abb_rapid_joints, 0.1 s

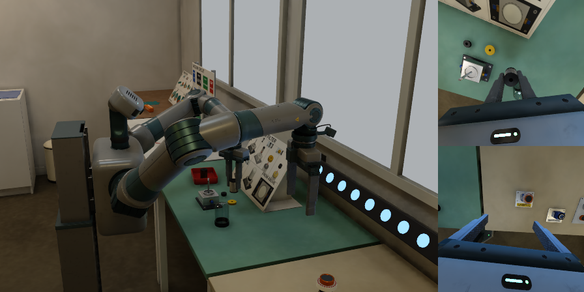R joints -21 133 28 85 129 -93 15, 540 -481 338, 0 0 -100, 0 -100 0, 128. L joints 113 34 -101 117 -72 83 114, 511 122 139, 1 0 -100, 56 -83 1, 36. Torso joints 551. Base. Camera 39 -1575 890, 22 92 -31, 97 -23 0
T_ROB_R: MoveAbsJ [-21.1,132.9,28.2,85.2,129.4,-93.3,15.1], vmax, fine, tool0;
T_ROB_R: g_MoveTo 128.0;
T_ROB_L: MoveAbsJ [113.4,33.5,-101.4,116.9,-72.5,82.8,114.5], vmax, fine, tool0;
T_ROB_L: g_MoveTo 35.7;
Set_torso [551.0];
Set_base [0.0,0.0,0.0];

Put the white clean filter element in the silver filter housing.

T_ROB_R: MoveAbsJ [-21.1,132.9,28.2,85.3,129.3,-93.2,15.1], vmax, fine, tool0;
T_ROB_L: MoveAbsJ [116.8,43.2,-101.3,124.5,-70.1,85.4,112.7], vmax, fine, tool0;
T_ROB_L: g_MoveTo 25.8;
Set_base [0.0,-0.1,0.0];
